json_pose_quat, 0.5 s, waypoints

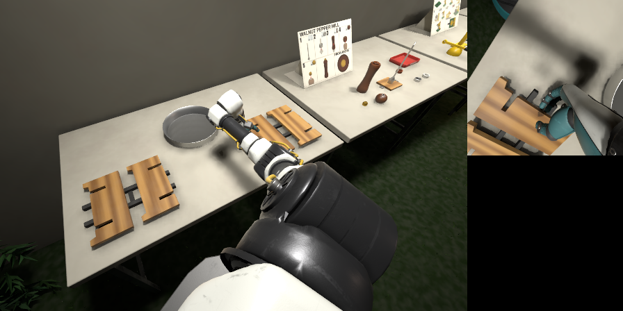R 335 -653 64, -36 -76 -54, 23 49 -84, 26, tips 15 26 124, 24 67 125, 6 67 125, -10 40 66, -22 39 59. Base. Head -55 50. Camera 35 -69 702, 37 -52 -77, -82 -57 0
{"arm": {"position": [0.335, -0.653, 0.064], "rotation": [0.103, -0.194, -0.856, 0.468], "gripper": 0.026, "thumb": [0.015, 0.026, 0.124], "index": [0.024, 0.067, 0.125], "middle": [0.006, 0.067, 0.125], "ring": [-0.010, 0.040, 0.066], "little": [-0.022, 0.039, 0.059]}, "base": [0.000, 0.000, 0.000], "head": [-0.961, 0.874]}

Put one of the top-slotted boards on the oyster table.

{"arm": {"position": [0.329, -0.665, 0.030], "rotation": [0.102, -0.194, -0.864, 0.452], "gripper": 0.025, "index": [0.024, 0.068, 0.125], "ring": [-0.010, 0.041, 0.066]}}
